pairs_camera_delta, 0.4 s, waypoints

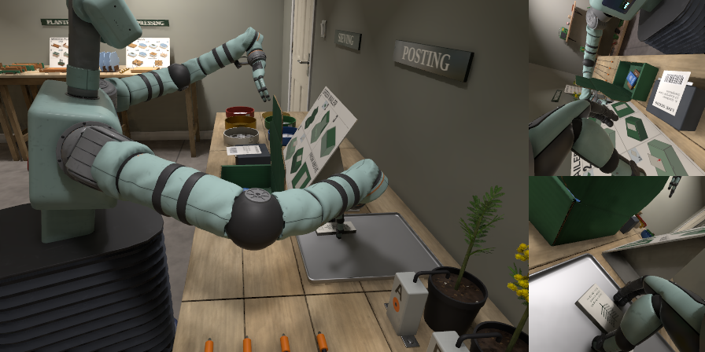R 177 126 847, -1 90 44, -14 -44 89, 57, tips 13 5 105, 17 74 106, 3 74 105. L 6 -277 1154, 38 84 39, 3 -43 90, 74, tips 13 4 105, 18 -83 105, 3 -82 105. Base. Camera 1318, 1 -90 -44

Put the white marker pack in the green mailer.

R: position x=+0 y=+1 z=+1 rotation rx=-0.4 ry=+0.0 rz=-0.1 grip=-20 thumb thumb_x=+0 thumb_y=+11 thumb_z=+0 index index_x=+0 index_y=-11 index_z=+0 middle middle_x=+0 middle_y=-13 middle_z=+0 | L: position x=+0 y=+0 z=+0 rotation rx=+0.0 ry=+0.0 rz=+0.1 grip=+1 thumb thumb_x=+0 thumb_y=+1 thumb_z=+0 index index_x=+0 index_y=+0 index_z=+1 middle middle_x=+0 middle_y=-1 middle_z=+0 | base forward=+0 left=+0 turn_left=+0.0
